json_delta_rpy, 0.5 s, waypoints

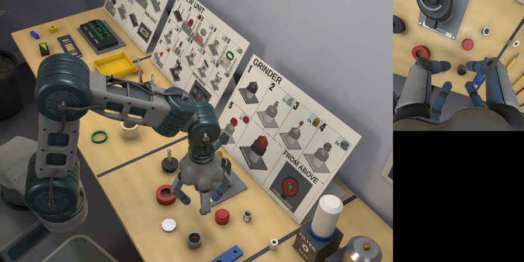R 302 -379 939, 1 0 -100, -66 -75 -1, 53, tips 0 -36 157, 36 0 158, 0 36 158, -36 0 157. Base. Camera -221 -796 1845, 54 45 -71, 64 -77 0

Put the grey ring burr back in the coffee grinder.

{"arm": {"position": {"x": -44.9, "y": -16.4, "z": -79.2}, "rotation": {"roll": 0.0, "pitch": 0.3, "yaw": 7.9}, "grip": 0.38, "thumb": {"thumb_x": 0.0, "thumb_y": -4.5, "thumb_z": 0.0}, "index": {"index_x": 4.5, "index_y": 0.0, "index_z": 0.1}, "middle": {"middle_x": 0.0, "middle_y": 4.4, "middle_z": 0.0}, "ring": {"ring_x": -4.3, "ring_y": 0.0, "ring_z": 0.0}}}
